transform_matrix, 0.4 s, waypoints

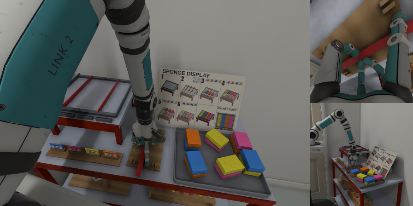R 504 -14 16, 0 0 -100, -13 99 0, 14, tips 0 -22 132, 101 -33 139, 7 10 133, -7 9 133, -96 -32 142. Base. Camera 99 -156 596, 76 20 -62, 29 -96 5
matrix: -0.991 -0.133 0.001 0.504 -0.133 0.991 0.000 -0.014 -0.001 0.000 -1.000 0.016; gripper: 0.014; thumb: 0.000 -0.022 0.132; index: 0.101 -0.033 0.139; middle: 0.007 0.010 0.133; ring: -0.007 0.009 0.133; little: -0.096 -0.032 0.142
base: 0.000 0.000 0.000

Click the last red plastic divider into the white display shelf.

matrix: -0.991 -0.133 0.000 0.503 -0.133 0.991 0.001 -0.014 0.000 0.001 -1.000 0.014; gripper: 0.018; thumb: 0.000 -0.024 0.133; index: 0.104 -0.034 0.136; middle: 0.008 0.010 0.133; ring: -0.008 0.010 0.133; little: -0.096 -0.031 0.142
